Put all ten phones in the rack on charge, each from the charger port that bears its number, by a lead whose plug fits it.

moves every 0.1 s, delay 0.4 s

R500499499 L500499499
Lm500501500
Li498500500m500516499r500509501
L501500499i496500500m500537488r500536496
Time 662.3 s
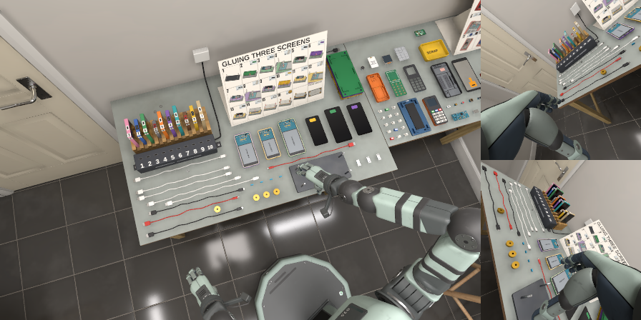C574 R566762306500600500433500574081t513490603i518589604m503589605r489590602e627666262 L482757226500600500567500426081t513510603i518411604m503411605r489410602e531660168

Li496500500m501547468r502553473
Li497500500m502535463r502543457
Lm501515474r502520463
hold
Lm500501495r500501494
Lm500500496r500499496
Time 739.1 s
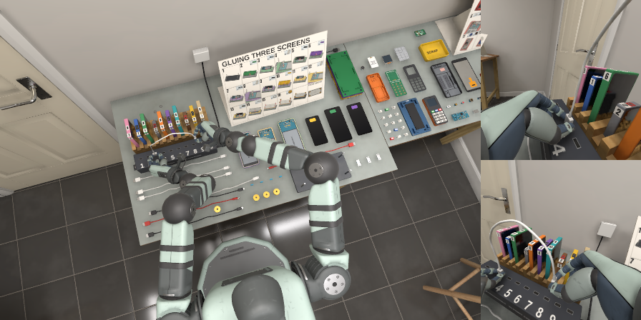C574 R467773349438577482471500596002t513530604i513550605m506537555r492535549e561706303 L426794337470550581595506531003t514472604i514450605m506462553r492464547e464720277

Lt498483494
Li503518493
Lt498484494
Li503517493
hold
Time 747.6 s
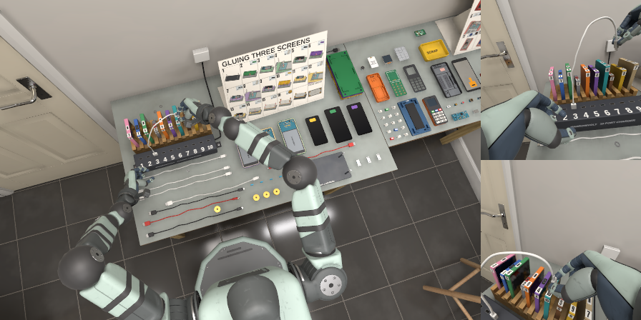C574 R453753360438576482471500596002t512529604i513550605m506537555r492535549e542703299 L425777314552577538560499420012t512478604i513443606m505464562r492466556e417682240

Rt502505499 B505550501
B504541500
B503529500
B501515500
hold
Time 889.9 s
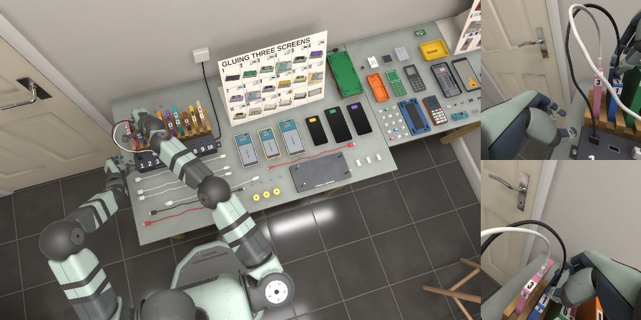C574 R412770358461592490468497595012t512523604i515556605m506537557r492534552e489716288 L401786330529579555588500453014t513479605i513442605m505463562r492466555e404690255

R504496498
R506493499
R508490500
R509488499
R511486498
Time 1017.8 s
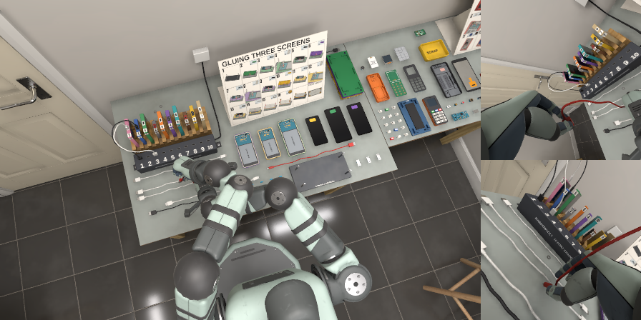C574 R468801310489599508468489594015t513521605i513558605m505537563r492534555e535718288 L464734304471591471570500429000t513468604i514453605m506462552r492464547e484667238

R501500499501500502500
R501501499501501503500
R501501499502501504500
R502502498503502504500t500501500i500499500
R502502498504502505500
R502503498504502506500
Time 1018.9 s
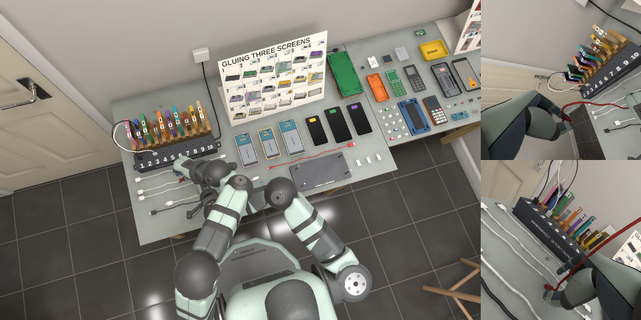C574 R468802310480597514473480594021t513516605i513563605m505537563r492534555e535720289 L464734304471591471570500429000t513468604i514453605m506462552r492464547e484667238

R502503498503502505500t500501500i500499500r500500501
R502502498502502504500r500500501
R501501499502502503500
hold
R501500499r500500499
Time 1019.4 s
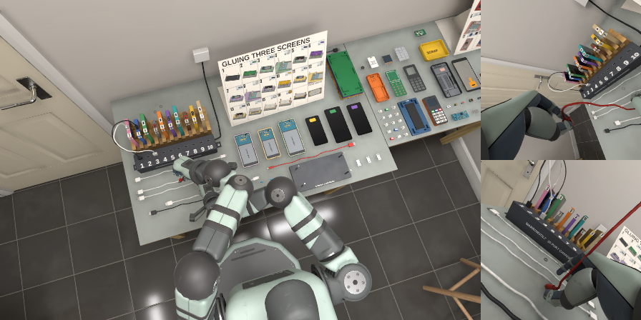C574 R469803310470593522480471594017t513519604i513560605m505537563r492534555e536726290 L464734304471591471570500429000t513468604i514453605m506462552r492464547e484667238

hold
hold
hold
Rt500503500i500497500
R501500498t500507499i500493499m500500498r500500498
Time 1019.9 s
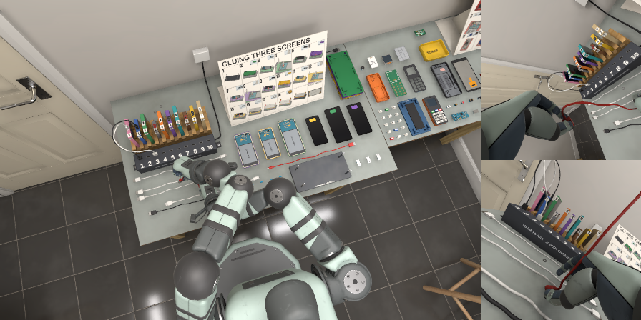C574 R469804310468591524482469593018t513518605i513561605m505536562r492534556e536727290 L464734304471591471570500429000t513468604i514453605m506462552r492464547e484667238

R502500498t500503500i499497500m500501500r500500501
R503501497t500503499i500497499r500500501
R503501497t500499500i500500501
R503501497t500501500i500499500m500500501
Rt500504499i500495499m500500499r500500498
R502500499t500501501i500498500m500500501r501500500
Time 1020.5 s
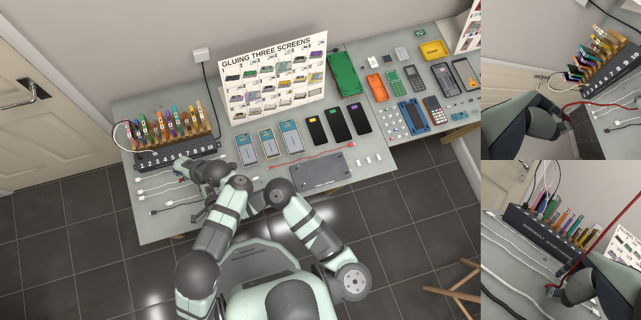C574 R470805309468591524482469593011t513523604i513556605m505537562r492534555e536728290 L464734304471591471570500429000t513468604i514453605m506462552r492464547e484667238

Rt500501500i500498500m499500500r501500500
Rt501504499i501495499m500500499r500500499
Rt500499500i500499500m500500501r499500500
Rt500499501i500502501m500500501
Rr500500501
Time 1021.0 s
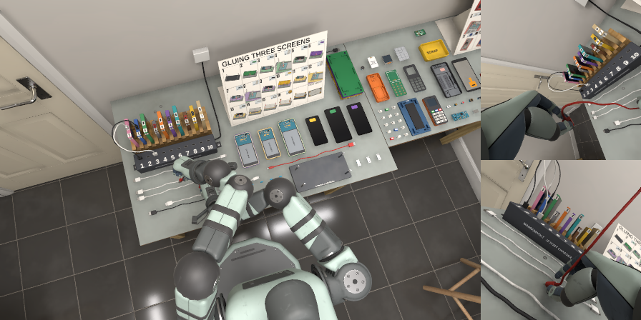C574 R470805309468591524482469593008t513524604i513554605m505537562r492534555e536728290 L464734304471591471570500429000t513468604i514453605m506462552r492464547e484667238

hold
hold
hold
Rt500502500i500499500
R501499498
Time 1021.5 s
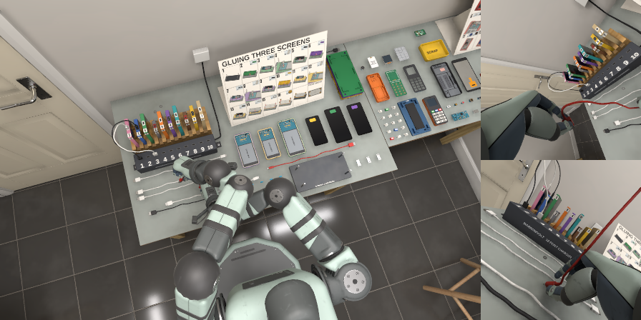C574 R470805309468591524482469593009t513524605i513554606m505537563r492534555e536728290 L464734304471591471570500429000t513468604i514453605m506462552r492464547e484667238

Rt500502499i500497499
Rt500506498i500493498m500500499
Rt500502500i500497500m500499500
Rt500503501i500497501m500499500
R501500498
Rt500504500i501494500
Rt500506500i501493499m500501500
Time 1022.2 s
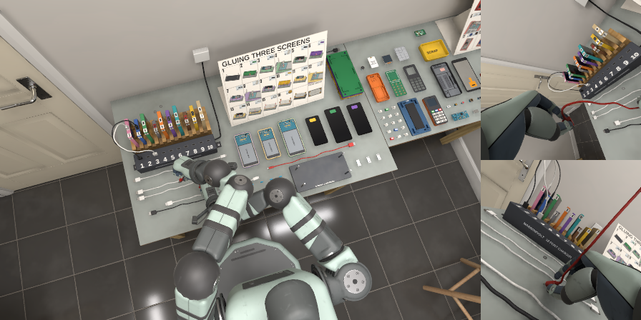C574 R470805309468591524482469593004t513528604i513550605m505537562r492534555e536728290 L464734304471591471570500429000t513468604i514453605m506462552r492464547e484667238

R501499499t500505499i501494498
Rt501509496i502491496m500500498r500500498
Rt501509496m500500497
Rt500506498i500494498r500500497
Ri500497500m500500497
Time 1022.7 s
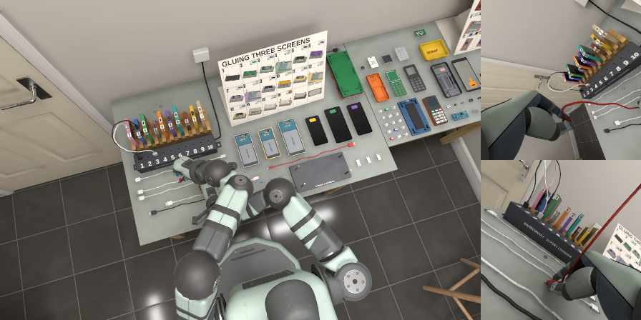C574 R470805308468591524482469593000t513530606i514547606m505536562r492534555e536728290 L464734304471591471570500429000t513468604i514453605m506462552r492464547e484667238

Rr500500498
Rm500500498r500501498
Rt501505499i501495498
Rt501506499m500500499
Rm500500499r500500499
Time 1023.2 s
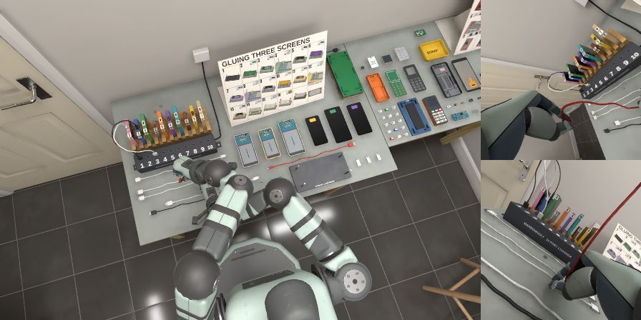C574 R470805308468591524482469593000t513534604i514543605m505537559r492534552e536728290 L464734304471591471570500429000t513468604i514453605m506462552r492464547e484667238

hold
hold
hold
Rt500504499i500496499r500500501
Rt500500499i499500499m500500503r500500503
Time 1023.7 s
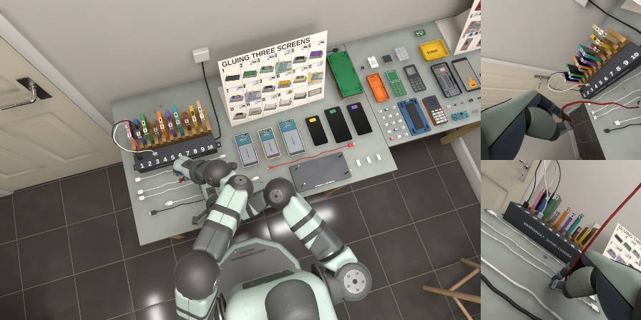C574 R470805308468591524482469593000t512534605i515543605m505537557r492535550e536728290 L464734304471591471570500429000t513468604i514453605m506462552r492464547e484667238

Rt500496500i499504500m500500505r500499505
Ri499505500m500500505
Ri499507501r500500503
Ri499505500 Lt502478490i505525486
Ri499504500m500500501
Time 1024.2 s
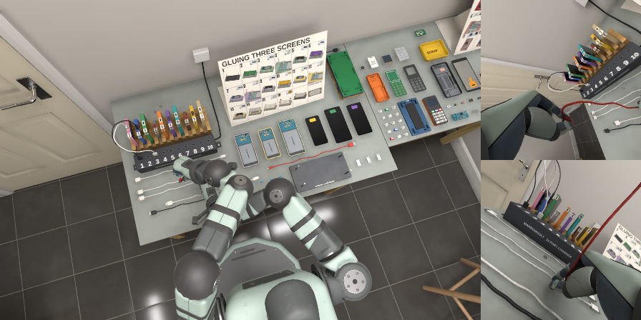C574 R470805308468591524482469593000t512532605i514543605m505536559r492534553e536728290 L464734304471591471570500429000t513468604i514453605m506462552r492464547e484667238

Ri499504500
Ri499504500
Ri499504500
Ri499504500
Ri499504500 Lt505478490
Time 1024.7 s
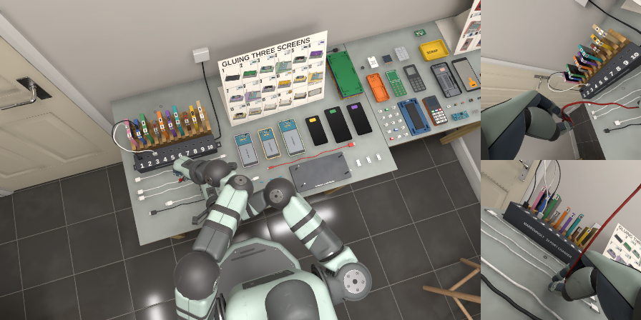C574 R470805308468591524482469593000t512531605i514545606m505536562r492534556e536728290 L464734304471591471570500429000t512468604i514454605m506462552r492464547e484667238

Ri499504500
Ri499504500
Ri499504500
Ri499504500m500501501
Ri499504500
